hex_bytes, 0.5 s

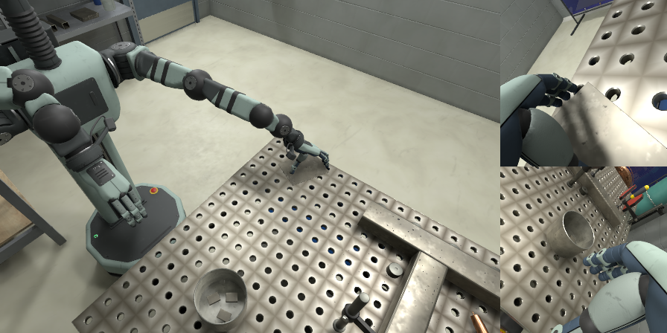R -256 513 330, 0 100 0, 78 0 -63, 81, tips 13 -10 103, 18 89 104, 3 90 105, -11 90 102. L 209 710 595, 8 97 -22, -97 2 -26, 81, tips 12 21 97, 18 -100 97, 3 -101 98, -11 -101 96. Camera 716, 1 76 65, 100 -2 0

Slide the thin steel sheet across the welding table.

80080080080080080000080080080080080080080080080080080080080080080080080080000081F80B8018008008008017FE80D800800800
